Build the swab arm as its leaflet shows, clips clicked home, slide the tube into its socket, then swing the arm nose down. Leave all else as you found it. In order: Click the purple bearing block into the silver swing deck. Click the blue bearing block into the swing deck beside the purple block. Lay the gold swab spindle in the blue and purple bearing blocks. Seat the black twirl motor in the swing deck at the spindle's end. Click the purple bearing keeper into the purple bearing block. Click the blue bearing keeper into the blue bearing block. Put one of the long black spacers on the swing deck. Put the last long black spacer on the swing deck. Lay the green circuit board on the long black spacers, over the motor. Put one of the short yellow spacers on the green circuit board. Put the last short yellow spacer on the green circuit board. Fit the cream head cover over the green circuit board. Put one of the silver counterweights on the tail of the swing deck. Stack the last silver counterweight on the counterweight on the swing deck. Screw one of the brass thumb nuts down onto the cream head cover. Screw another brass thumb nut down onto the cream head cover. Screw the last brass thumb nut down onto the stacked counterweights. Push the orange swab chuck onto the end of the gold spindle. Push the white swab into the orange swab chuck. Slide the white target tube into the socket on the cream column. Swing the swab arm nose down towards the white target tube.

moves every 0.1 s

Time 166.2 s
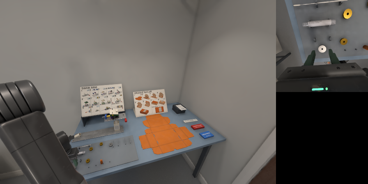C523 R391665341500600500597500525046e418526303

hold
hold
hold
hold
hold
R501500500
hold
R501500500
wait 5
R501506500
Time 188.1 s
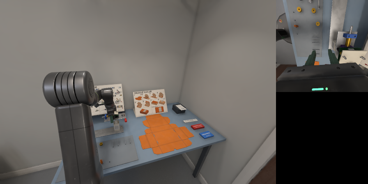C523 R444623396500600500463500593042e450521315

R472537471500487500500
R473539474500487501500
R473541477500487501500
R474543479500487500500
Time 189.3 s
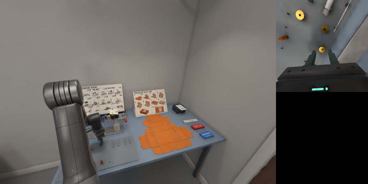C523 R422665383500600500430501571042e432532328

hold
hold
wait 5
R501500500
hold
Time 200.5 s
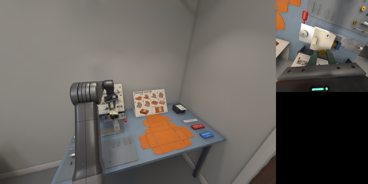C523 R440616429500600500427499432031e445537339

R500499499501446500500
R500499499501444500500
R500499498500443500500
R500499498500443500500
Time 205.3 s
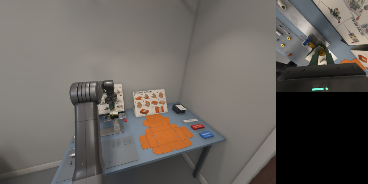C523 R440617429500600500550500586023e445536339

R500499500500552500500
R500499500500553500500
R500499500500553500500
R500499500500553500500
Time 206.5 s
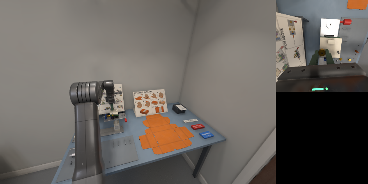C523 R439617429499600500529500404023e445537339

R502499500500553499500
R502499499500553500500
R502499499500553500500
R502499499500553499500
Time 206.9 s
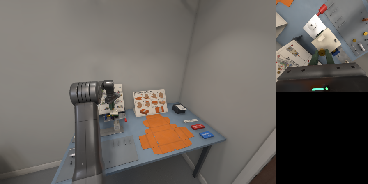C523 R439617429499600500453500412023e445536339

R502499499500552499500
R502499499500541500500
R502499498500521500500
hold
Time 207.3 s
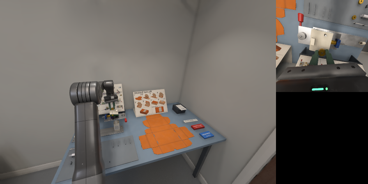C523 R439617430500600500413500451023e445536339

hold
R500499499500500500500
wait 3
R500499498500500500510
R500499498500500500508
hold
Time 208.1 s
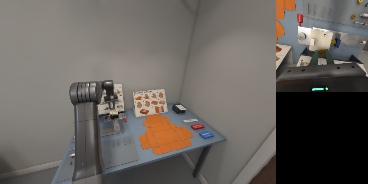C523 R439617430500600500413500451023e445537339

hold
hold
R500499499
R500499499500498500500
R501499499500480500500
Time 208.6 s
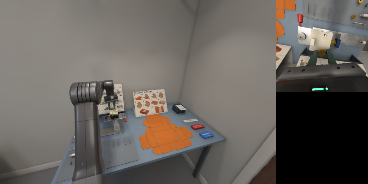C523 R439617430500600500413500451031e445537339

R501499498500459500500
R501499498500447500500
R500499498500444500500
R500499499500443500500
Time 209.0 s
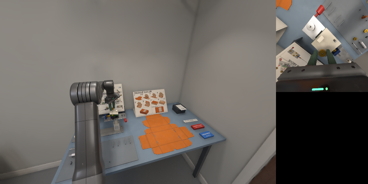C523 R440617429500600500465500406031e445537339

R499499499500443500500
R499499499501443500500
R500499498501444500500
R500498498500444500500
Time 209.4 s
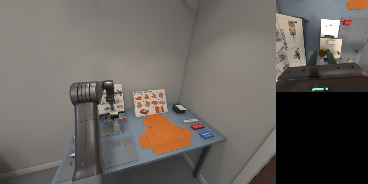C523 R440617429500600500546500411031e445536339

R500499499500443500500
R500499499500443500500
R500499498500444500500
R500499498500444500500
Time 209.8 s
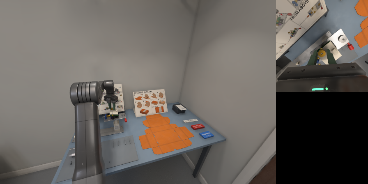C523 R440617429500600500597500475031e445537339

R500499499500443500500
R500499499500443500500
R500499499501444500500
R500499498501444500500
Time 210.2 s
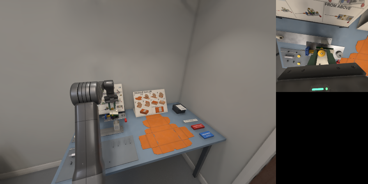C523 R440617430500600500584500555031e445537339

R500499498500443500500
R499499499500443500500
R500499499500444500500
R500499498501444500500
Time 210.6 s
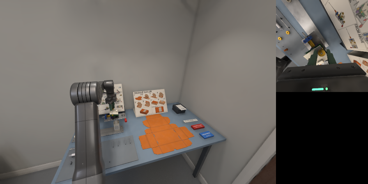C523 R440617429500600499516501599031e445537339

R500499498501443500500
R500499499500443500500
R500499499500444500500
R500499499500444500500
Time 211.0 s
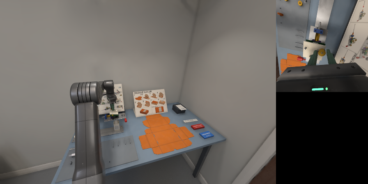C523 R440617430500600499437500578031e445537339

R500499498501445500500
R499499498501462500500
R499499498500484500500
R500499499
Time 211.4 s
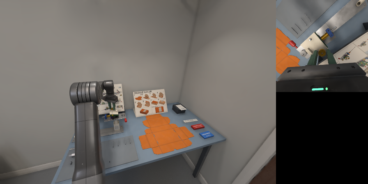C523 R439617429500600500406500534031e445537339

hold
R500499499500500500469
hold
hold
hold
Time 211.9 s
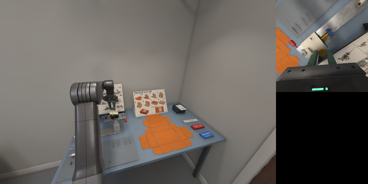C523 R440617430500600499406500533025e445537340

hold
hold
R500499498501502500500
R500499498501519500500
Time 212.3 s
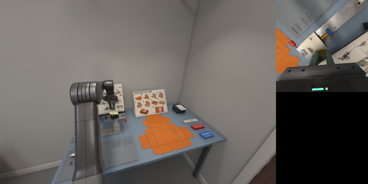C523 R440617430500600500407500537023e445537339

R500499498500541500500
R500499498500553500500
R500499498500556500500
R500499498500557500500
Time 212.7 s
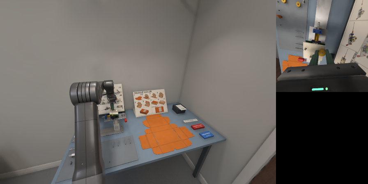C523 R440617429500600500459500591023e445537339

R500499499500557500500
R500499499500556500500
R500499499500556500500
R500499499500557500500
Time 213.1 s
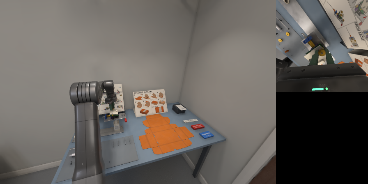C523 R440617429500600500540500592023e445537339

R500499499500557500500
R500499500500557500500
R500499500500557500500
R500499500500556500500
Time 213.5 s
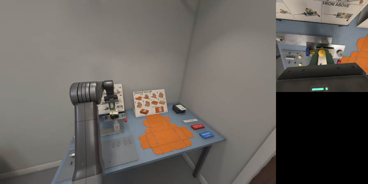C523 R440617429500600500595500532023e445537340

R500499500500556500500
R500499500500557500500
R501499500501557500500
R501499500501557500500
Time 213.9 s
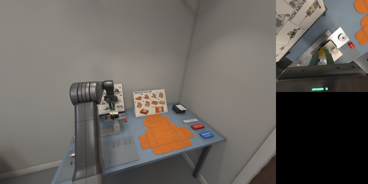C523 R439617429500600500587500451023e445537339

R501499500500557500500
R501499500500556500500
R501499500500556499500
R502499500500557499500
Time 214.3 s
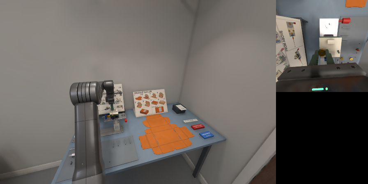C523 R439617429500600500523500403023e445537339

R502499500500557499500
R502499499500557500500
R502499499500557500500
R502499499500557499500
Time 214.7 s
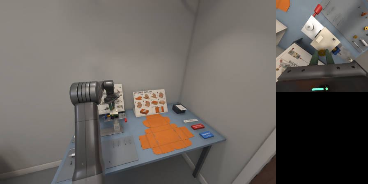C523 R439617429499600500443500418023e445537339

R502499499500555499500
R501499498500538500500
hold
R501499498500503500500
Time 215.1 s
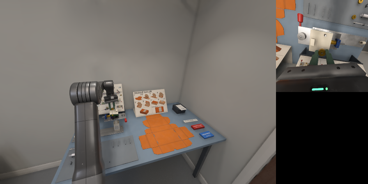C523 R439617429500600500413500451023e445537339

hold
hold
R501499498500499500510
R501499498500499500508
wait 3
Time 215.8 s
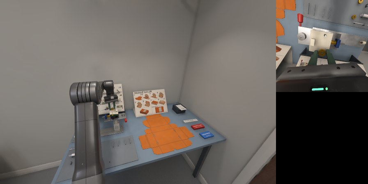C523 R439617429500600500413500451031e445537339

hold
R500499499500498500500
R500499499500481500500
R500499499500460500500
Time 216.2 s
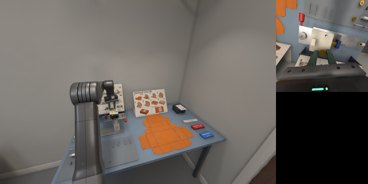C523 R440617429500600500419500442031e445537339

R500499499500447500500
R500499498500444500500
R500499498500443500500
R500499498501443500500
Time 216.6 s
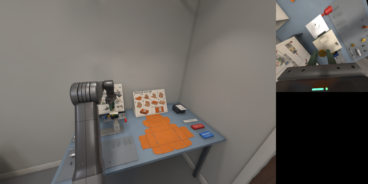C523 R440617429500600499486499401031e445537339

R499499499501443500500
R499499499500444500500
R500499499500444500500
R500499499500443500500
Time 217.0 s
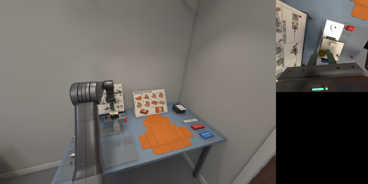C523 R440617430500600500564500423031e445537339

R500498498500443500500
R500499498500444500500
R500499498500444500500
R500499499500443500500
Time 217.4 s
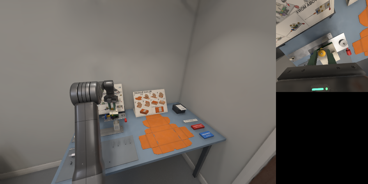C523 R440617429500600500600500495031e445537339

R500499499500443500500
R500499499501444500500
R500499498501444500500
R500499498500443500500
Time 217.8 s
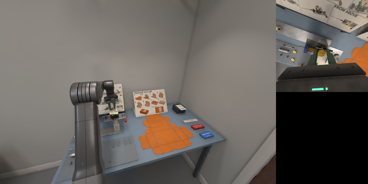C523 R440617429500600500571500571031e445537339

R500499499500443500500
R500499499500444500500
R500499498500444500500
R499499498501443500500
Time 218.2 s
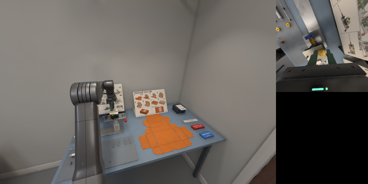C523 R440617429500600499495501600031e445537339

R499499499501443500500
R500499499500444500500
R500499499500444500500
R500499499500445500500
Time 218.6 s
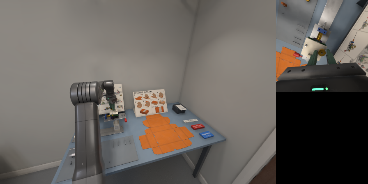C523 R440617430500600500423500563031e445537339

R500499498501462500500
R500499498500484500500
R500499498500497500500
R500499499
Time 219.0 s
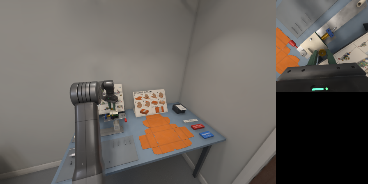C523 R440617429500600500406500533031e445537339

R500499499500500500469
hold
hold
hold
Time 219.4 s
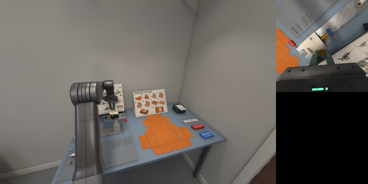C523 R440617430500600499406500533024e445537340

R500499498501502500500
R500499498501519500500
R500499498500541500500
R500499498500554500500
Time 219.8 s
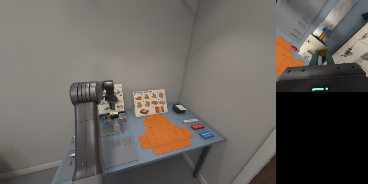C523 R440617429500600500419500559023e445537339

R500499498500556500500
R500499498500556500500
R500499499500557500500
R500499499500557500500
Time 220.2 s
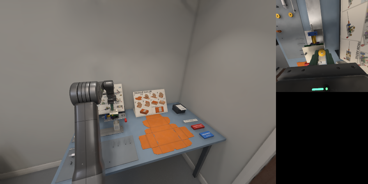C523 R440617429500600500489500599023e445536339

R500499499500556500500
R500499499500556500500
R500499499500557500500
R500499500500557500500
